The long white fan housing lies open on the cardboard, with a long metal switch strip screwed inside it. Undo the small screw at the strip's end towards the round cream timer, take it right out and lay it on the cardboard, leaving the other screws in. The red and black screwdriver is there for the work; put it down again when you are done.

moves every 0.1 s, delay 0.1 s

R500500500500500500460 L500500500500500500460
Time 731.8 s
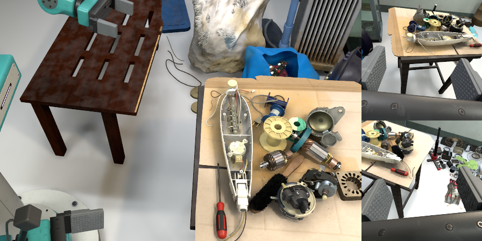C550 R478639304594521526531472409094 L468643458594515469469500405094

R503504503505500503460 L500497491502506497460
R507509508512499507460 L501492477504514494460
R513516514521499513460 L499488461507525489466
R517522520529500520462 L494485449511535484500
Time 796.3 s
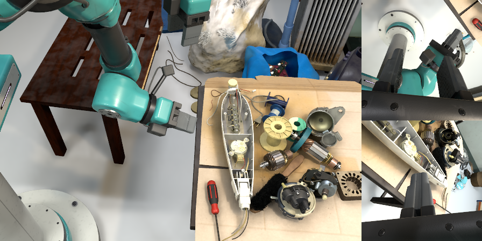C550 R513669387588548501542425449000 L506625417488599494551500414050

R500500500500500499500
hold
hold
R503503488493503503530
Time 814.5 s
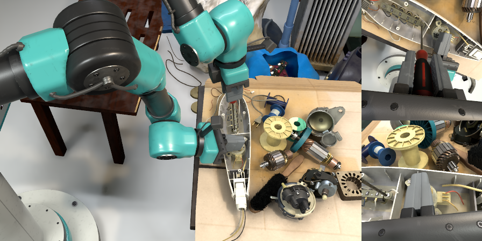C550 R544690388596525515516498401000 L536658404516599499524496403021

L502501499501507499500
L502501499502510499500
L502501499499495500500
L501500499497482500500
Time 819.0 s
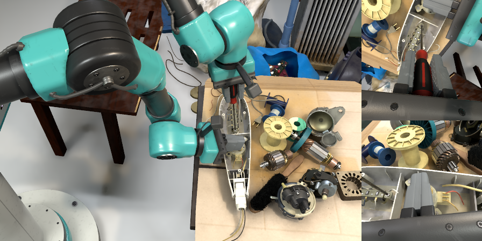C550 R544690388596525515516498401000 L537659404516599500406515470021

hold
hold
L500503500500499500500
hold
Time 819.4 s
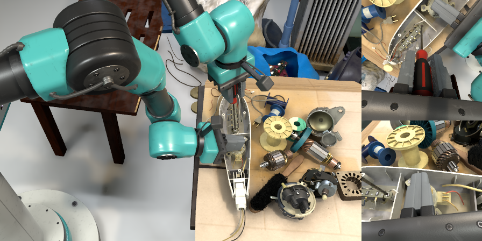C550 R544690388596525515516498401000 L537659404516599499414514451021

hold
hold
L500500500
hold
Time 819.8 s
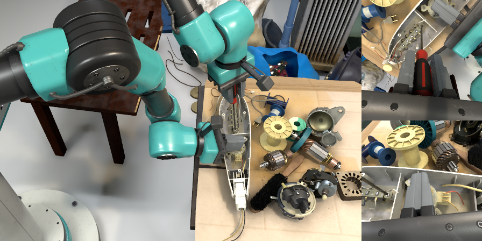C550 R544690388596525515516498401000 L537659404516599500414514450021

hold
hold
L500500500500500500514
L500500500500500500513
hold
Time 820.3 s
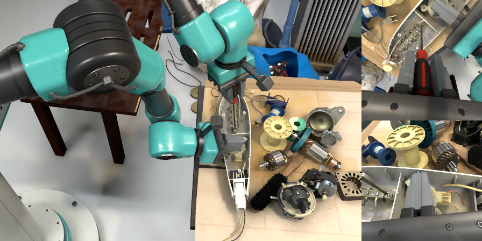C550 R544690388596524515516498401000 L537659404516599500414514450022

hold
L501501500500500500514
L501501500502514500500
L500502500505535499500
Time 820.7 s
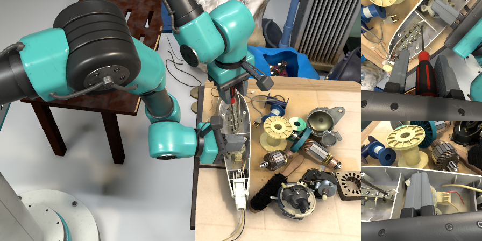C550 R544690388596524515516498401000 L537658404516599500414514450039

L500503501507547499500
L500503501508551500500
L501503500508550500500
L501503500508550499500
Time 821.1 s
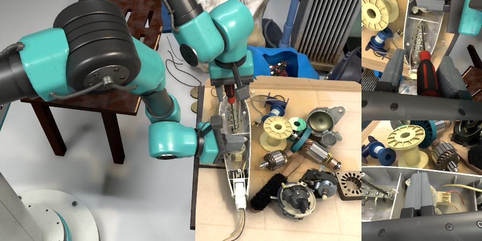C550 R544690388596525515516498401000 L537658404516599499402516513048

L500503500508550499500
L499503500508549500500
L500503500509550500500
L501503500508549499500
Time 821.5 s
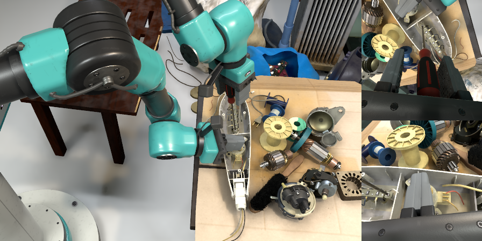C550 R544690388596525515516498401000 L537659404516599499439511578048

L500503500508550500500
L500503500508549500500
L500503500508549500500
L500503500508550500500
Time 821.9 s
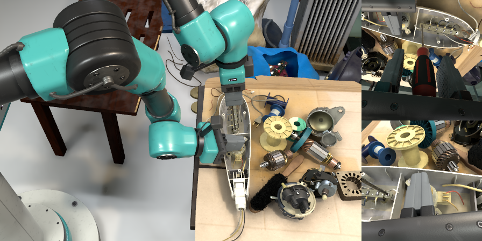C550 R544690388596525515516498401000 L537658404516599499510500600048

L500503500508551499500
L500503500508551499500
L501503501509551500500
L501503500509552500500
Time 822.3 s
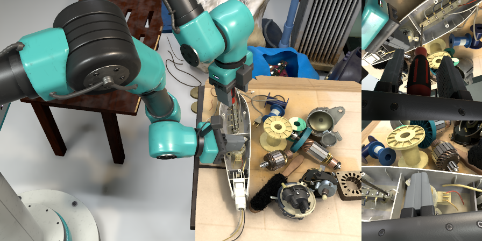C550 R544690388596525515516498401000 L537659404516599499576489564048

L500503500508552499500
L500503500508551499500
L500503500509552500500
L500503500508551500500
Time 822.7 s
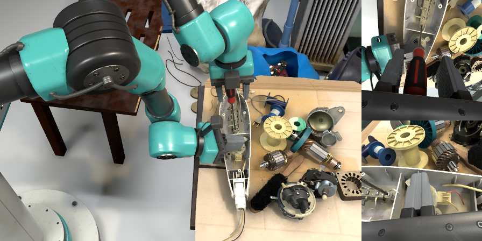C550 R544690388596525515516498401000 L537659404516599499598484488048

L501503500508552499500
L501503500508552499500
L500503500509552500500
L500503500509552500500
